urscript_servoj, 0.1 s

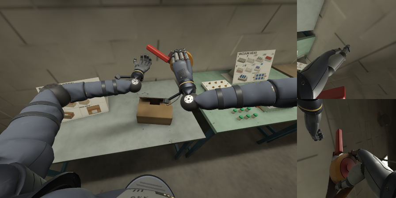R joints 104 31 -121 118 -26 -83 83, 622 -69 1259, 97 -17 -18, 25 56 79, 96, tips 17 -12 123, 22 105 123, 5 106 125, -12 103 123, -28 102 103. L joints 77 36 -91 97 -32 -60 -75, 709 141 1276, 63 -7 77, -77 3 63, 0, tips 64 -95 80, 24 -81 105, 5 -84 111, -14 -78 106, -31 -69 91. Torso joints 801. Base. Head 9 47. Camera 130 12 1512, 67 11 -73, 16 -99 0
servoj([1.8069, 0.5372, -2.1111, 2.0530, -0.4552, -1.4544, 1.4460]) # right
rq_move(0) # right
set_thumb([0.017, -0.012, 0.123]) # right
set_index([0.022, 0.105, 0.123]) # right
set_middle([0.005, 0.106, 0.125]) # right
set_ring([-0.012, 0.103, 0.123]) # right
set_little([-0.028, 0.102, 0.103]) # right
servoj([1.3393, 0.6332, -1.5916, 1.6901, -0.5632, -1.0533, -1.3075]) # left
rq_move(255) # left
set_thumb([0.064, -0.095, 0.080]) # left
set_index([0.024, -0.081, 0.105]) # left
set_middle([0.005, -0.084, 0.111]) # left
set_ring([-0.014, -0.078, 0.106]) # left
set_little([-0.031, -0.069, 0.091]) # left
set_torso([0.801])
set_base([0.000, 0.000, 0.0000])
set_head([0.1581, 0.8205])

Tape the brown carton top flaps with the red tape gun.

servoj([1.8075, 0.5375, -2.1101, 2.0552, -0.4561, -1.4570, 1.4448]) # right
rq_move(23) # right
set_thumb([0.012, 0.016, 0.125]) # right
set_index([0.020, 0.081, 0.127]) # right
set_middle([0.005, 0.090, 0.126]) # right
set_ring([-0.011, 0.094, 0.125]) # right
set_little([-0.028, 0.102, 0.104]) # right
servoj([1.3558, 0.6413, -1.6323, 1.6853, -0.6201, -1.0298, -1.3719]) # left
set_index([0.024, -0.080, 0.105]) # left
set_base([0.000, 0.000, 0.0003])
